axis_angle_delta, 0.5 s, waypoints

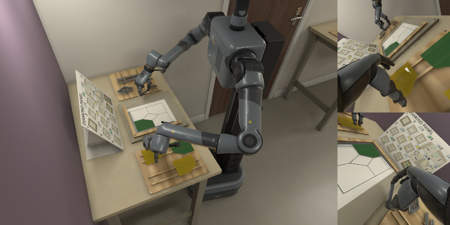R 487 -173 65, 1 0 -100, 85 52 1, 31, tips 17 12 123, 26 75 125, 6 45 65, -13 42 58. L 495 259 49, 11 0 -99, -21 98 -2, 96, tips 17 9 123, 29 -103 124, 6 -104 124, -13 -40 66. Base. Camera 539 942 1061, -12 -67 -73, -98 18 0

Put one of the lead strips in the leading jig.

right position: -1.8 10.7 0.1; rotation: 0.01 0.01 1.00 33.5; gripper: 1.6; thumb: 0.1 0.7 0.0; index: -0.1 -0.6 -0.1; middle: 0.0 0.0 0.0; ring: 0.0 0.0 0.0
left position: 0.0 0.0 0.0; thumb: 0.0 0.0 0.0; index: 0.0 0.0 0.0; middle: 0.0 0.0 0.0; ring: 0.0 0.0 -0.1
base: 0.0 0.0 0.0
